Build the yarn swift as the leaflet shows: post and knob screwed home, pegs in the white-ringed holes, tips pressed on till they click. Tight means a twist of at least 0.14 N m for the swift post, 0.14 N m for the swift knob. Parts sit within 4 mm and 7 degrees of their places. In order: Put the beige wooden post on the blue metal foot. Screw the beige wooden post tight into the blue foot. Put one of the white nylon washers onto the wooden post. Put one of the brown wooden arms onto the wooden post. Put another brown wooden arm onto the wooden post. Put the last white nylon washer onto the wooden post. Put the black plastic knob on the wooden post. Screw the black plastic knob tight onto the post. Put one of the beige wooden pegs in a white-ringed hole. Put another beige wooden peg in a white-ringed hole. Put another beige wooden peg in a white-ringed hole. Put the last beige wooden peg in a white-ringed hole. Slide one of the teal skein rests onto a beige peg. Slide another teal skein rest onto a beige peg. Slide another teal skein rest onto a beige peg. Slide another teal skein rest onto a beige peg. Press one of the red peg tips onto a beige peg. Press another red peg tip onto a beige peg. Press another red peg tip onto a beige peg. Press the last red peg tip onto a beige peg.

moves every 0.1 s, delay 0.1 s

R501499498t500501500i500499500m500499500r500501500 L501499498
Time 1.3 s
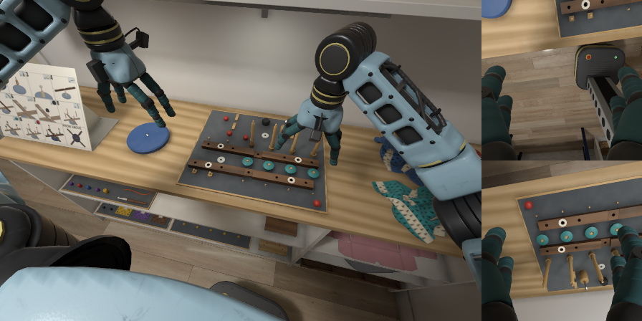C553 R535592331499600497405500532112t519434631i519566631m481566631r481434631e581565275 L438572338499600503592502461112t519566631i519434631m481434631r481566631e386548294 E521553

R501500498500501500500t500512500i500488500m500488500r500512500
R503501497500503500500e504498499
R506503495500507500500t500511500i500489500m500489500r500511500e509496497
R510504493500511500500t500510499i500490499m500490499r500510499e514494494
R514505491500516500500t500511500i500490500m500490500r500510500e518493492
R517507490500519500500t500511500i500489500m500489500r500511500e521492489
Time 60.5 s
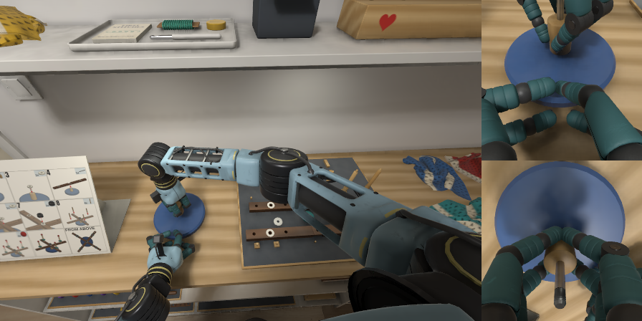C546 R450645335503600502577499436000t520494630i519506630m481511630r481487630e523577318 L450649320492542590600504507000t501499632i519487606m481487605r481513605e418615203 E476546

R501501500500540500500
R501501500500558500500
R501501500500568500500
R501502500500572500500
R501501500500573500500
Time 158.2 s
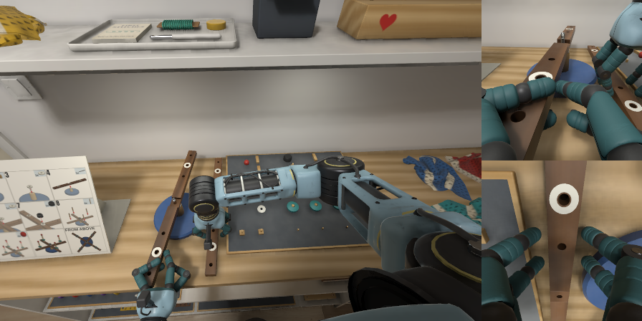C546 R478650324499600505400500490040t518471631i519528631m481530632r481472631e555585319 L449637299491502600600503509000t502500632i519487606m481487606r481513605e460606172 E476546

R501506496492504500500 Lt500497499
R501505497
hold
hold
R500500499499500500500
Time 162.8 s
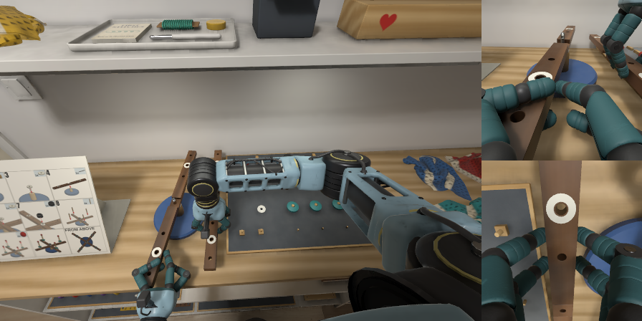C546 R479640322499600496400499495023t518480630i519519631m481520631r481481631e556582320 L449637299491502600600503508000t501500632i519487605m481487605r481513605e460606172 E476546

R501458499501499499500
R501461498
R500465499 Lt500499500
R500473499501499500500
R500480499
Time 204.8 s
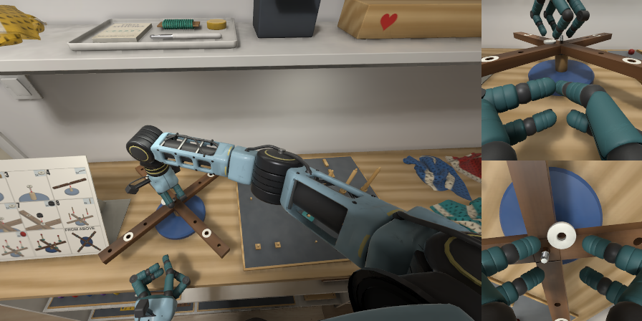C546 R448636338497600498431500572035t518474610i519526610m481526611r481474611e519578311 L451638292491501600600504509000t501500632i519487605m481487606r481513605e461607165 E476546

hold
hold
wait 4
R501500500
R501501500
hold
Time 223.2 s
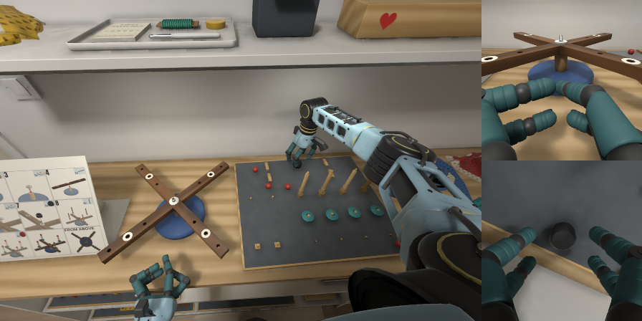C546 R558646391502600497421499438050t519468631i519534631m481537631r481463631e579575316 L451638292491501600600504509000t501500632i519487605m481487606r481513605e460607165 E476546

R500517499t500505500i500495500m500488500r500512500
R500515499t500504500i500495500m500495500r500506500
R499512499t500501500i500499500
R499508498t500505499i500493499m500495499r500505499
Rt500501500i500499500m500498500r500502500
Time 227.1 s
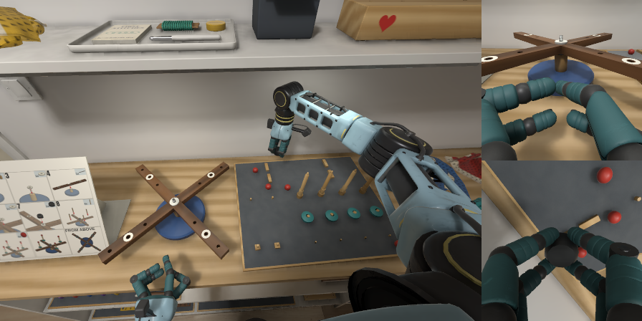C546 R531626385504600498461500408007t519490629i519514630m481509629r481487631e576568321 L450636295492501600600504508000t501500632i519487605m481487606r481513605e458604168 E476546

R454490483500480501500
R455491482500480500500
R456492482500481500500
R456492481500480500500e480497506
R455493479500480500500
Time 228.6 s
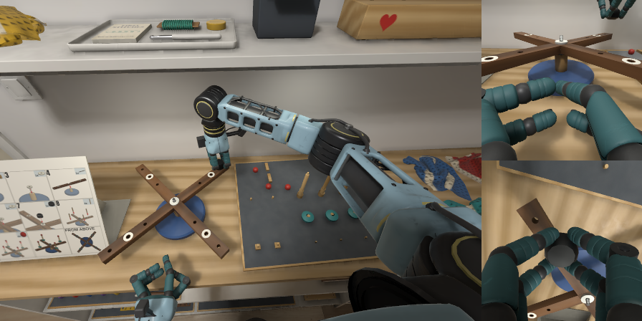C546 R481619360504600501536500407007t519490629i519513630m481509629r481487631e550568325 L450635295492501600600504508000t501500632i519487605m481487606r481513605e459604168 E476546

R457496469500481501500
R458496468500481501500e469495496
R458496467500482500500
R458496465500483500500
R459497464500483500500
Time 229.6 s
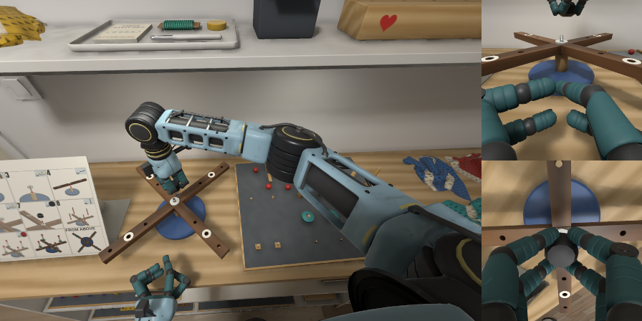C546 R450617335503600502574500433007t519490629i519513630m481509629r481487631e526566320 L450636295492501600600504508000t501500632i519487605m481487606r481513605e459604168 E476546

hold
hold
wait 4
R502500499
hold
hold
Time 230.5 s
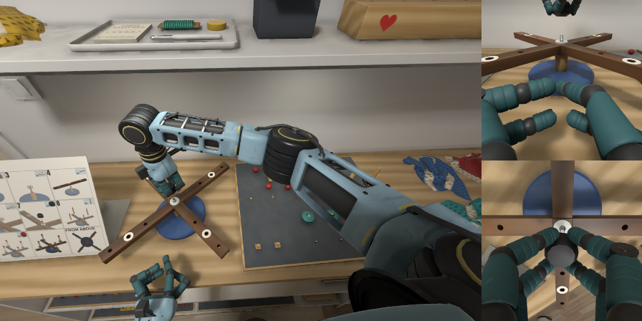C546 R448617333502600502576500435007t519490629i519513630m481509629r481487631e524566319 L450636295492501600600504508000t501500632i519487605m481487606r481513605e459604168 E476546

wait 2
R501501500
R501502500
R501505499
R501508499
R501512499
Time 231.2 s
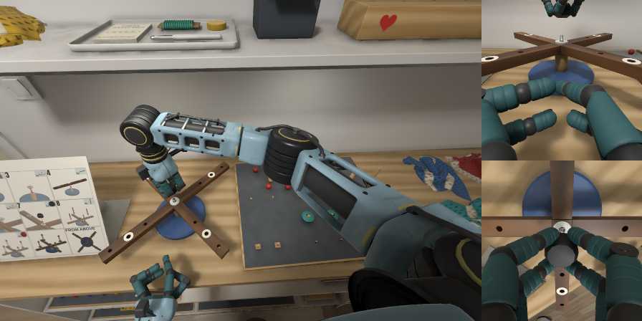C546 R449618333502600502576500435007t519490629i519513630m481509629r481487631e524566319 L450636295492501600600504508000t501500632i519487605m481487606r481513605e459604168 E476546

R501514499
R501514499
R501513499
R501509499500500500500
R501507499
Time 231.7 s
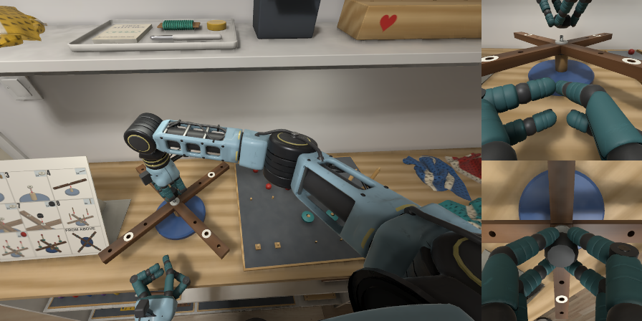C546 R449623333502600502576500435007t519490629i519513630m481509629r481487631e525569319 L450636295492501600600504508000t501500632i519487605m481487606r481513605e459604168 E476546

hold
hold
hold
hold
hold
R501500499
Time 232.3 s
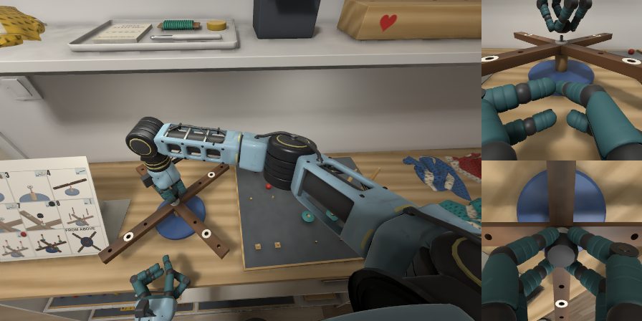C546 R449625333502600502576500435007t519490629i519513630m481509629r481487631e524569319 L450636295492501600600504508000t501500632i519487605m481487606r481513605e459604168 E476546

R500501499
R500503499
R500503499i501487495
R500504499
R501504499
R501504499
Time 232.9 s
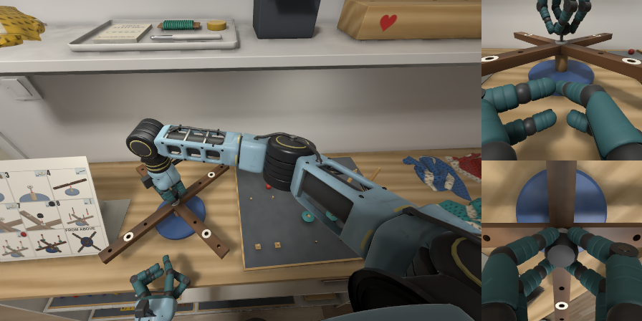C546 R449626333502600502576500435007t519490629i519514630m481509629r481487630e524570318 L450636295492501600600504508000t501500632i519487605m481487606r481513605e459604168 E476546

R501504499
hold
hold
hold
R501499499
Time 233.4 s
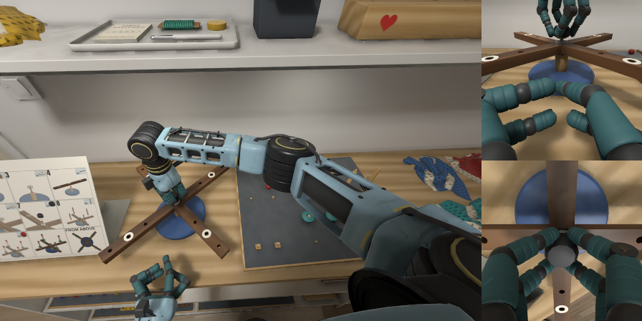C546 R449627333502600502576500435007t519490629i519513630m481509629r481487630e524571318 L450636295492501600600504508000t501500632i519487605m481487606r481513605e459604168 E476546

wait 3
R501500499
R501501499
R501502499
hold
hold
R501502499500512500500
R501501499500533500500
R501501499500554500500
R501501499500567500500
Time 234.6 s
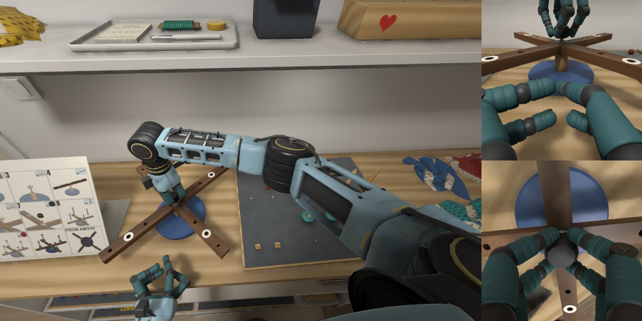C546 R448628333503600502569500428007t519490629i519513630m481509629r481487630e524571318 L450636296492501600600504508000t501500632i519487605m481487606r481513605e459604168 E476546

R501501499499573500500
R501501499499575500500
R501501499499576500500
R501501499500576500500
R501501499500576500500
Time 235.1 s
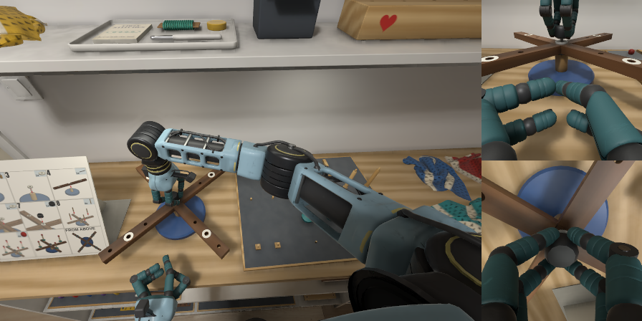C546 R447628336503600498474499403007t519490629i519513630m481509629r481487630e524574317 L450636295492501600600504508000t501500632i519487605m481487606r481513605e459604168 E476546

R501501499500576500500
R501501499500576500500
R501501499500576500500
R501501499500576500500
R501501499500576500500
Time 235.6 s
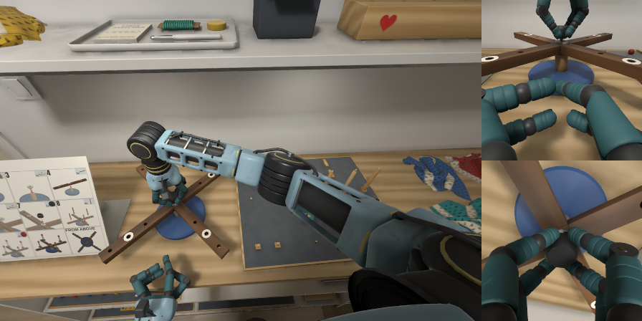C546 R448628338501600497408500460007t519490629i519513630m481509629r481487630e523578315 L450636295492501600600504508000t501500632i519487605m481487606r481513605e459604168 E476546

R501501499500576500500
R501501499500576500500
R501501499500576500500
R501501499500576500500
R501501499500576500500
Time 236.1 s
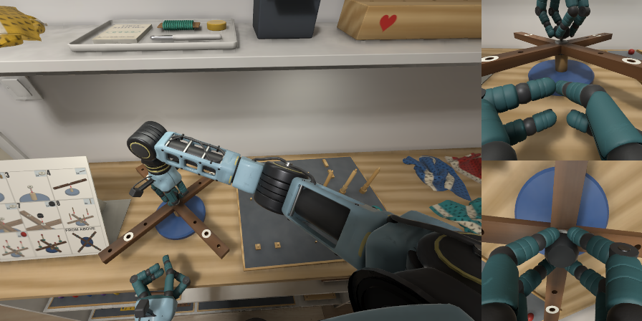C546 R451628339497600497423500564007t519490629i519513630m481509629r481487630e521582312 L450636296492501600600504508000t501500632i519487605m481487606r481513605e459604168 E476546

R501501499501576500500
R501501499501576500500
R501501499501576500500
R501501499500575500500
R501501499500575500500
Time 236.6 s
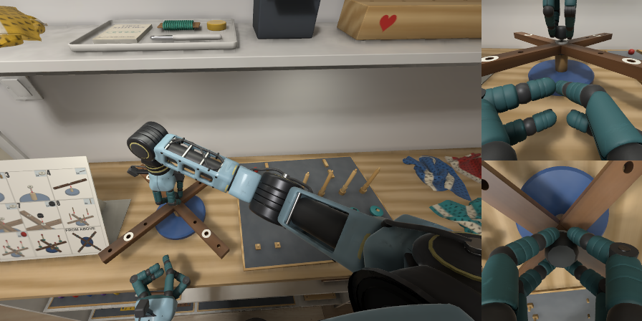C546 R454629338496600501511499599007t519490629i519513630m481509629r481487630e521588310 L452637297490501600599504510000t501500632i519487605m481487606r481513605e462605170 E476546

R501501499500576500500
R501501499500576500500
R501501499500576500500
R501501499500576500500
R501501499500564499500
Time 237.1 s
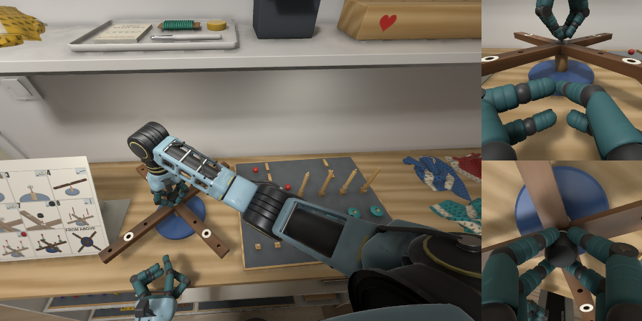C546 R453629335498600503590500545007t519490629i519513630m481509629r481487630e518591305 L452637297490501600599504510000t501500632i519487605m481487606r481513605e462605170 E476546

R501501499500542499500
R501501499500522499500
hold
hold
hold
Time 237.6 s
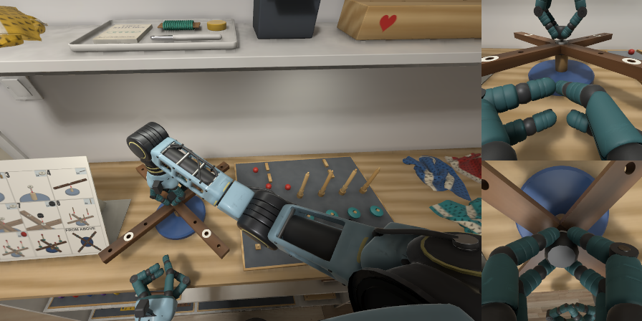C546 R452629335500600503600500499007t519490628i519513630m481509629r481487630e515593301 L452637297490501600599504510000t501500632i519487605m481487606r481513605e462605170 E476546

hold
Rt500502499i500493497m500495498r500507497 L501500500
Rt500499500i500499500m500501500r500499500 L501500501499500500500
Rt500498500i500502500m500502500r500498500 L501501503498500500500
R502501499500496500500t500496500i500504500m500505500r500496500 L500502505497500500500
R502501499500477500500t500490501i500509500m500512501r500491500 L500503507496500500500
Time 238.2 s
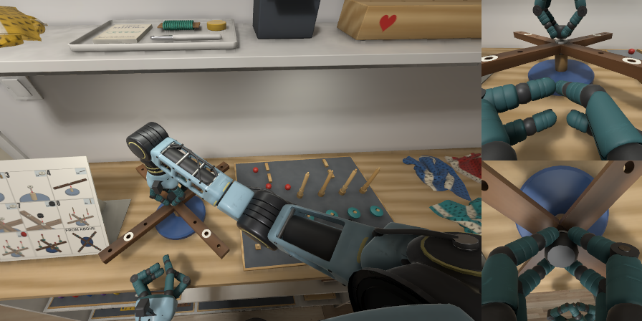C546 R452629335501600503600499498009t519489628i519514630m481509629r481485631e515593301 L452637297490502600599504510000t501500632i519487605m481487606r481513605e462605170 E476546

R502501499500456500500t499486502i500511500m500516502r500490500 L500503508496500500500
R501500499500438500500t499485502m500516502r500491500 L500503509495500500500
R501499499500430500500t499489502i500504501m500508502r500496501e510494516 L500503509495500500500
R501499499500426500500t500498501i500500501m500502501r500499501 L500504509495500500500
R501499500499426500500t500503500r500501500 L500504510495500499500
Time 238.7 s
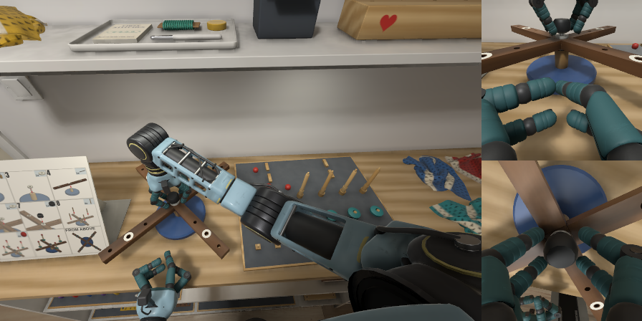C546 R452628334499600504587499549036t518473631i519525630m481526631r481475631e516591302 L450637299492507599600504508000t501500632i519487605m481487606r481513605e459606170 E476546

R501499500499425500500t500504500i500499500m500498500r500501500 L500503510495500499500
R501500500499425500500 L500503510495500499500
R501500499499425501500 L500504509495500500500
R501500499499425500500 L500504510495500500500
R501499499499425500500 L500504510495500500500
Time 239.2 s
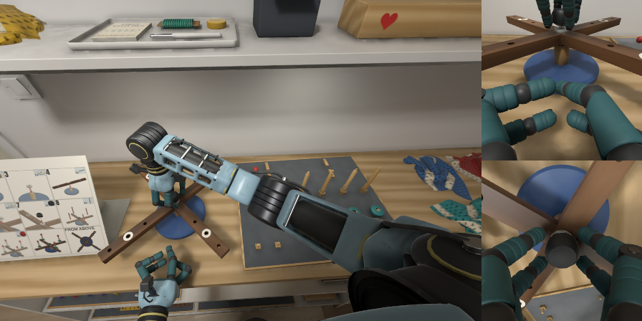C546 R453631333497600501515499599032t518476631i519524631m481524631r481476631e520590304 L450642300491513599600504509000t501500632i519487605m481487606r481513605e461611170 E476546

R501499500500425500500e506487512 L500504510495500500500
R501499499500425500500 L500504510495500500500
R501499500500425500500 L500504509495500500500
R501499499499425500500 L500504510495500500500
R501499499499425500500 L500504510494500499500
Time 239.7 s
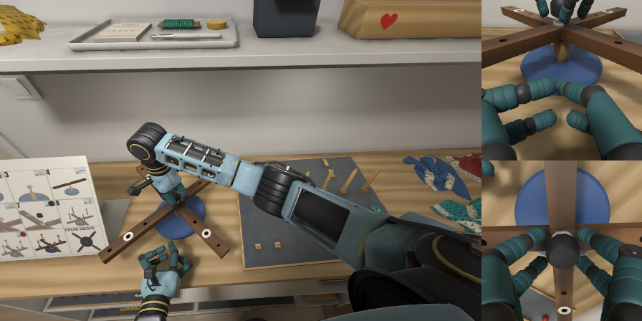C546 R451631335498600498419499559032t518476631i519524631m481524631r481476631e522586309 L450644304491520597600505508000t501500632i519487605m481487606r481513605e461614174 E476546

R501499500499425500500 L500504510494500499500
R501500499500425500500 L500504510495500499500
R501500499500425500500 L501504509495500500500
R501500499500425500500 L500503509495500500500
R501499499500425500500 L500503509495501500500
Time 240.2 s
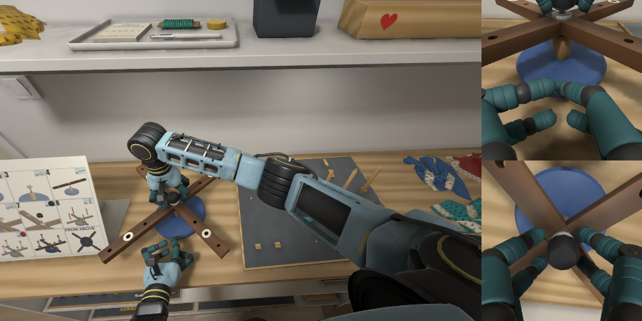C546 R449631335501600497407500464032t518476631i519524631m481524631r481476631e524583311 L450646308491527596600504508000t501500632i519487605m481487606r481513605e460616178 E476546

R500499500500425500500 L500504510495501500500
R500499499500425500500 L500504510495500500500
R500499499500425500500 L500504509495500500500
R501499499500425500500 L500503509495500500500
R501500499500424500500e501489505 L500503508495500500500
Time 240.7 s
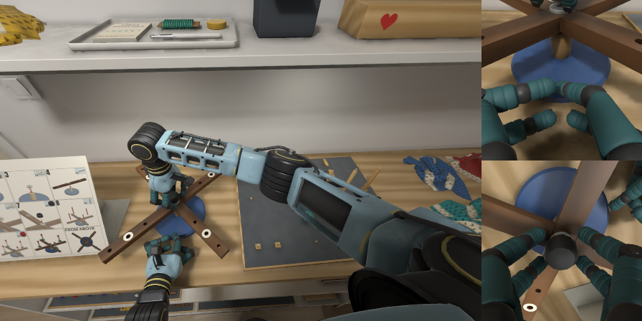C546 R448631333503600499470500404032t518476631i519524631m481524631r481476631e524580313 L450648312491533594600505507000t501500632i519487605m481487606r481513605e460618183 E476546

R501499499500424500500 L500502506
R501499500500428500500 L500502504
R501499499500447500500 L500501502499500500500
hold
hold
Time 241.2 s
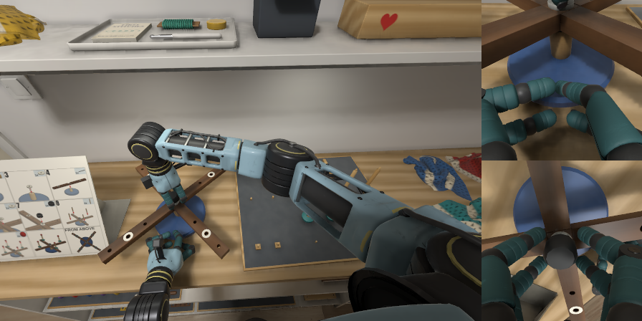C546 R449631330503600502563499423032t518476631i519524631m481524631r481476631e525576315 L450650314491537592600505507000t501500632i519487605m481487606r481513605e460619186 E476546

R500499499500495500500
hold
hold
hold
hold
L500501499
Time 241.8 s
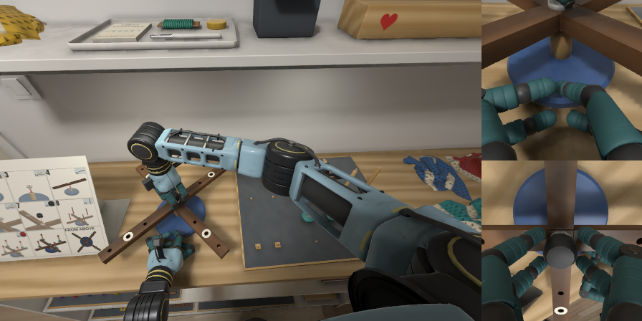C546 R449631330503600502577499436032t518476631i519524631m481524631r481476631e525576315 L449650314491538592600505507000t501500632i519487605m481487606r481513605e460619186 E476546

L500503499
L500504499
L501504499
L501504499
L501505499
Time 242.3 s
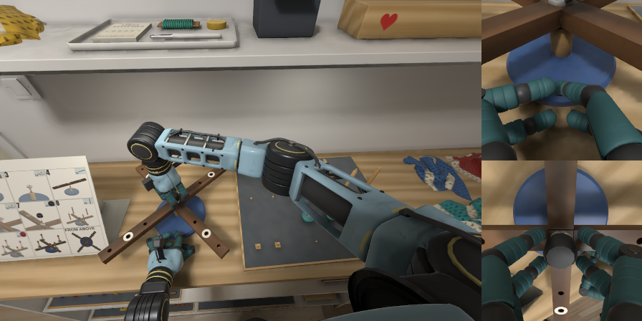C546 R449631330503600502577499436032t518476631i519524631m481524631r481476631e525576315 L449651314491538592600505507000t502499632i519487605m481487606r481513605e460619186 E476546

R501500500 L500505499t499500500
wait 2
L500504500
Lt497501500
Lt497502500
hold
Lt497503500
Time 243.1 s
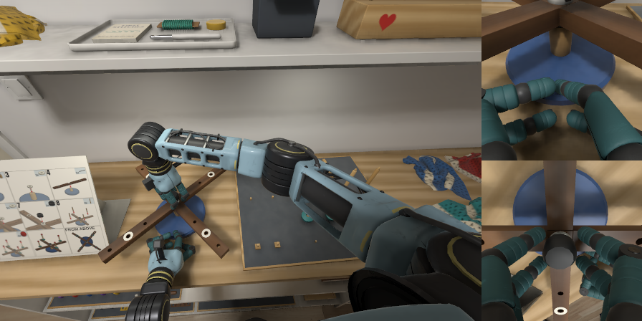C546 R447630332503600502576499435032t518476631i519524631m481524631r481476631e522575315 L447650316493537593600505506000t503498633i519487605m481487606r481513605e455618188 E476546

Rt500505500i500495500m500495500r500505500 Lt496503499
R499499500
R499498501t500505500i500495500m500495500r500505500
R499498501t500505500i500495500m500495500r500505500 Lt496503500
Rt500505500i500495500m500495500r500505500 L500504499
Rt500505500i500495500m500495500r500505500 L500503499
R500499500500504500500t500503500i500495500m500495500r500505500 Lt496504500
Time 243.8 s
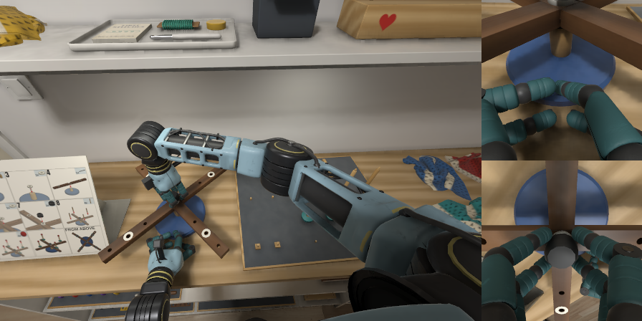C546 R447630332503600502576499435018t518483631i519517631m481517631r481482631e521575315 L447650316493537593600505506000t502499632i519487605m481487606r481513605e455618188 E476546

R500500500500522500500t500501499i500498499m500498499r500502499 Lt496504499
R500501500500544500500t500505498i500492497m500491497r500508497 Lt496502499
R500502500500561500500t500510496i500486494m500485493r500514494 L501504500t497504499
R500502500501570500500t500512495i500482492m500481491r500518492 Lt497502498
R500502500501574500500m500482492 L501503500t497505499
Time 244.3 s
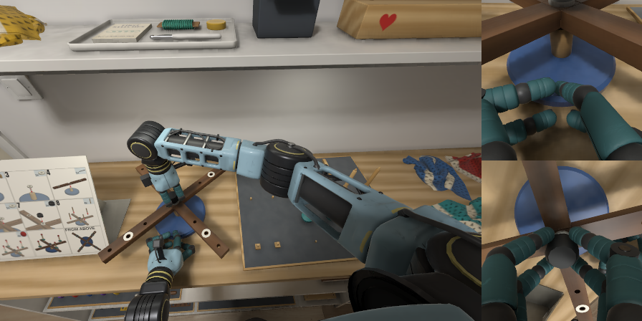C546 R446630332503600501557499418014t518485631i519515631m481516631r481485631e521576315 L446649316493537593600505506000t500498633i519487605m481487606r481513605e455618188 E476546

R500502500500575500500r500516493 Lt497504499
R500502500500575500500i500484493 L500503499t497505500
R500502500500575500500
R500501500500575500500
R500501500500576500500 L501504499
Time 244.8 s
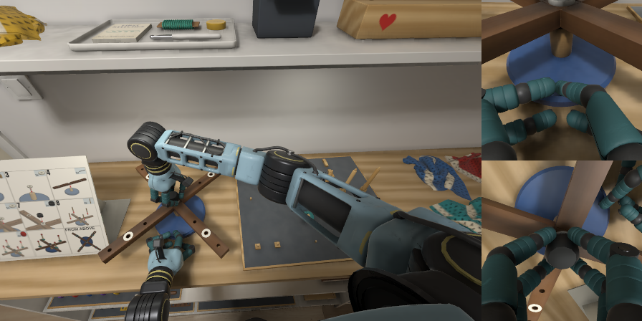C546 R445630335503600498455500411011t519487630i519514630m481515631r481486630e520579313 L446650316493537593600505506000t501500632i519487605m481487606r481513605e455618188 E476546

R500501500500576500500 Lt496503499
R500502500500576500500
R500501500500575500500 Lt496502499
R500501500500575500500 Lt496504500
R500502500500575500500
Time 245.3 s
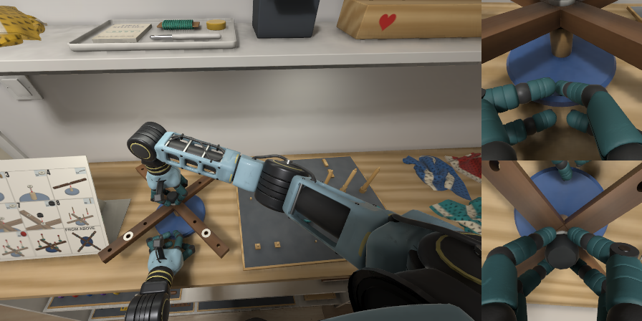C546 R446630337500600496400500490010t519487630i519514630m481515630r481486630e519583310 L446650316493537593600505506000t502500632i519487605m481487606r481513605e455618188 E476546

R500502500500575500500 Lt496503500
R500501500500576500500
R500501500500576500500 Lt496502500
R500501500500576500500 Lt496503500
R500502500500575500500 Lt496504500
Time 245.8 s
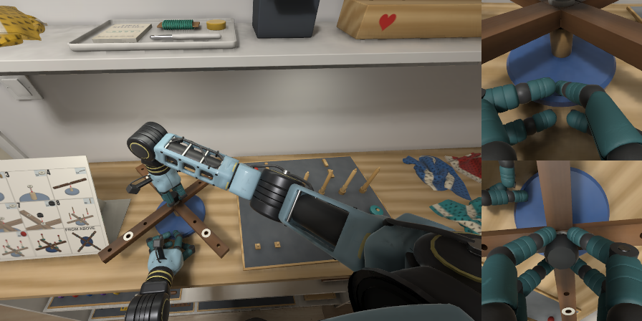C546 R449630337497600498430500572010t519487630i519513630m481514630r481486630e517587307 L446650316493537593600505506000t501499632i519487605m481487606r481513605e455618188 E476546

R500502500500575500500 Lt497504499
R500501500500575500500 L501504500t497505499
R500501500500575500500 Lt498505499
R500502500500575500500 L501503500
R500502500500575500500 Lt498506499
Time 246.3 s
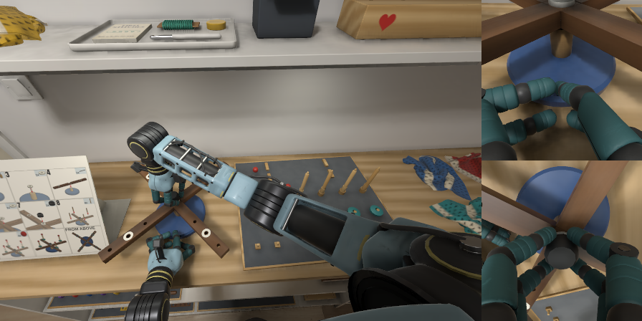C546 R450630335496600501523500597010t519487630i519513630m481514630r481486630e514591302 L446649316493537593600505506000t500498633i519487605m481487606r481513605e455618188 E476546

R500501500501576499500 Lt498505499
R500501500500576499500 L501503499
R500501500500572499500 L501503499t497503499
R500501500501553500500 L501503499t497506500
R500501500501531500500 L501504499t496507501
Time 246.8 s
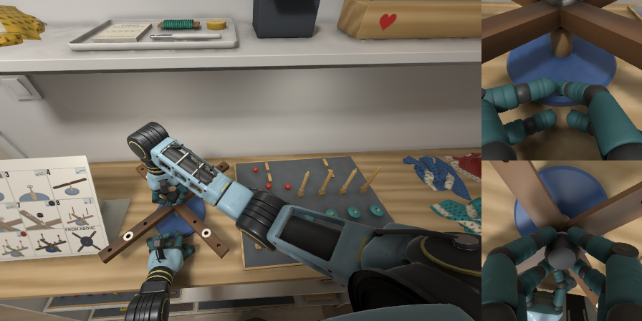C546 R449630332499600503597500524010t519487630i519513630m481514630r481486630e510594296 L446650316493537593600505506000t502500632i519487605m481487606r481513605e455618188 E476546

hold
Lt496502500
Lt496506501
R500501500500500500500 Lt496505501
Lt496504500
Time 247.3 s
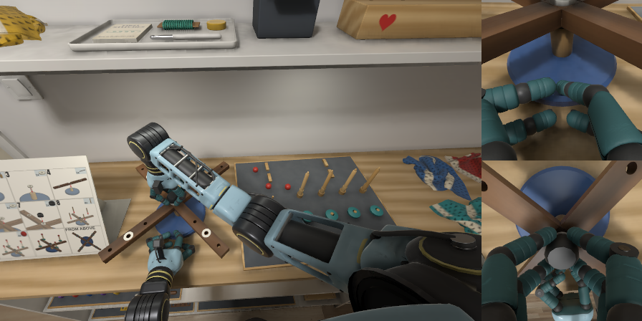C546 R449630332500600503600500497010t519487630i519513630m481514630r481486630e509594295 L446650316493537593600505506000t502501632i519487605m481487606r481513605e455618188 E476546

R500500500500500500500 Lt496503500
Rt499504498i500491496m500489496r500509496 Lt496501499
Rt499495500i500502499m500501499r500498499
Rt499490502i500510501m500509501r500491501 L501504499
Rt500489501i500511501m500510500r500490501
Rt500491501i500511501m500510501r500490501
Rt500496500i500506500m500505500r500494500 L501503499
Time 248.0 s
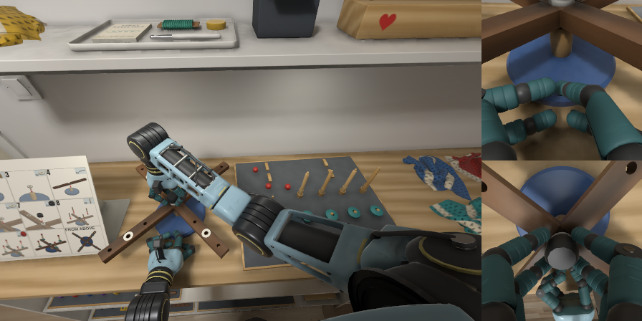C546 R448630332500600503600500497020t518481631i519518630m481518631r481482630e509594294 L446650316493537593600505506000t501500632i519487605m481487606r481513605e455618188 E476546

Rt500499500i500502500m500501500r500498500 Lt496502500
Rt500501500i500499500 Lt496502500
R501499499r500501500 Lt497502499
R501498500500496500500 Lt497503499
R501498500500478500500e508496512 Lt497504499
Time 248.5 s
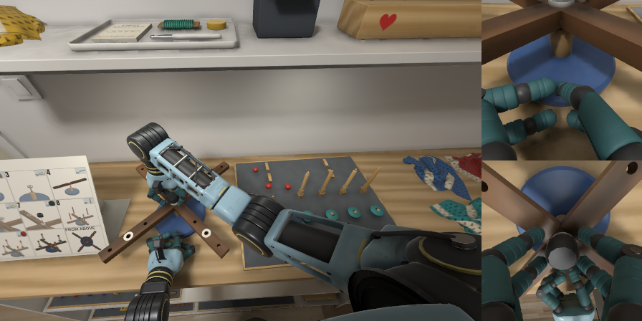C546 R448630332500600503600500497033t519475631i519524631m481525631r481475631e509594294 L447649316493537593600505506000t500499633i519487605m481487606r481513605e455618188 E476546

R500498500500456500500e514492521 Lt497505500
R501499500500439500500 Lt497504499
R501500500500430500500 L501503500t498504499
R501500499499426500500 Lt498504499
R501500499499425500500e510491516 Lt498505499
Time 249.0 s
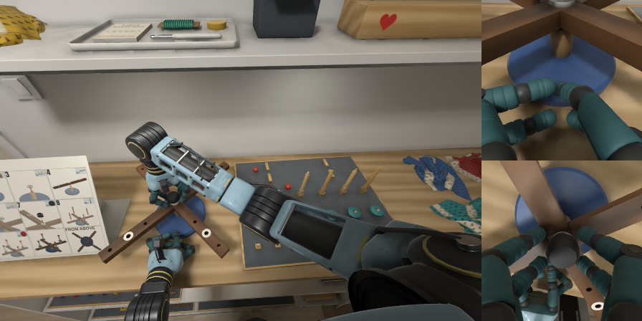C546 R450630333499600504588499548032t519476631i519524631m481525631r481476631e513592300 L447649316493537593600505506000t500499633i519487605m481487606r481513605e455618188 E476546

R501500500499425500500 Lt498505499
R501500500500425500500 Lt498504498
R501500500500425500500 L501503499
R501500499499425500500 L501503499t497505500
R501499499499425500500 Lt497502500
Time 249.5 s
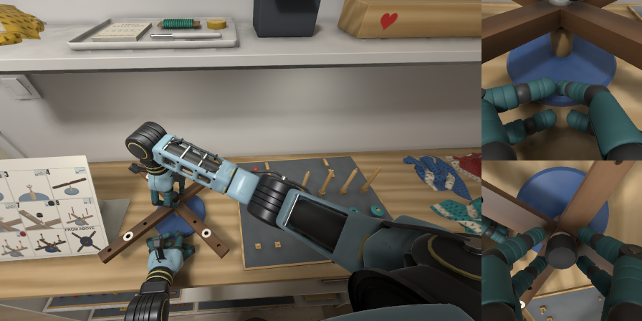C546 R453631334497600501506499600032t519476631i519524631m481525631r481476631e519590305 L449651315491537592600505507000t502501631i519487605m481487606r481513605e460619187 E476546

R501499499499425500500 L501503499t497507501
R501499500499425500500 L501504499t497501500
R501500500499425500500 Lt496505501
R501500501500425500500 Lt496501500
R501500500500425500500e505488509 Lt496503500
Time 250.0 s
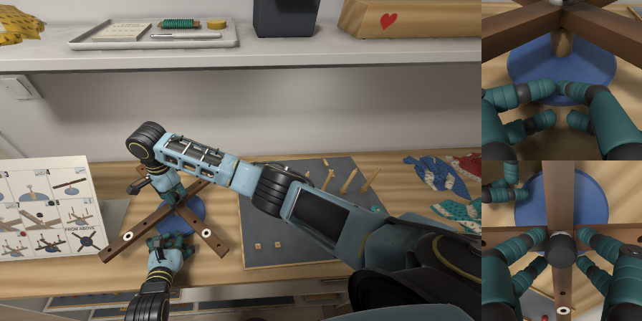C546 R449630337498600498426500567032t519476631i519524631m481525631r481476631e518585309 L447649316493537593600505506000t502501632i519487605m481487606r481513605e455618188 E476546

R500499500500425500500 Lt496502500
R501499500499425500500
R500499500499425500500 L501504499t497500499
R501500500499425500500 Lt497501499
R500500500500425500500 L501503499
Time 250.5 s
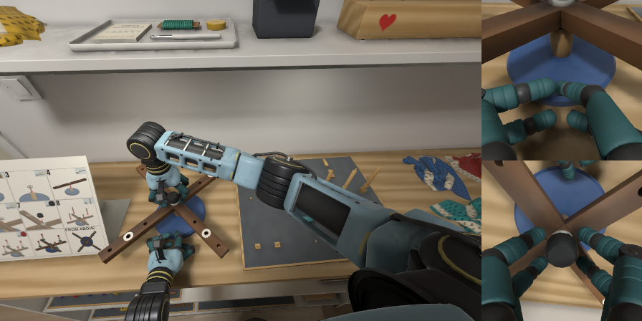C546 R449629340501600497407500463032t519476631i519524631m481525631r481476631e523581316 L450649319491537593600505508000t501500632i519487605m481487606r481513605e461617191 E476546

R500500499500425500500
R500500499500424500500 L500503499
R500499499500424500500
R500499499500425500500
R501500500500425500500
